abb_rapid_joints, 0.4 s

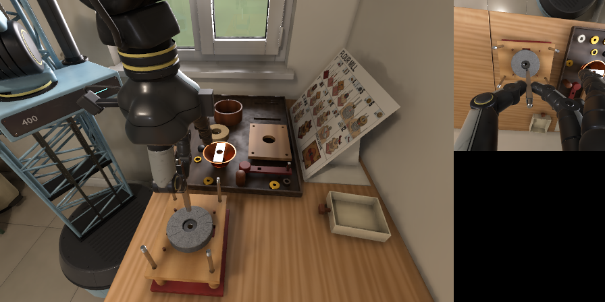R joints 25 29 34 103 -18 54 -106, 699 9 1096, -1 2 -100, -53 85 2, 4, tips 0 -16 175, 30 95 176, 0 11 177, -30 100 175. Torso joints 555. Camera 912 -141 1364, -46 60 -66, 81 59 -3
MoveAbsJ [25.3,29.3,33.7,102.9,-18.1,54.1,-105.9], vmax, fine, tool0;
g_MoveTo 3.8;
Set_thumb [0.0,-16.0,175.0];
Set_index [30.3,95.0,176.4];
Set_middle [0.0,11.1,177.3];
Set_ring [-30.3,99.6,174.7];
Set_torso [555.3];

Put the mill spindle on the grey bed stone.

MoveAbsJ [24.6,31.9,32.1,104.6,-20.2,50.0,-104.9], vmax, fine, tool0;
g_MoveTo 0.0;
Set_thumb [0.0,-1.0,168.1];
Set_index [30.3,94.9,176.5];
Set_middle [0.0,-13.2,164.9];
Set_ring [-30.3,99.3,174.9];
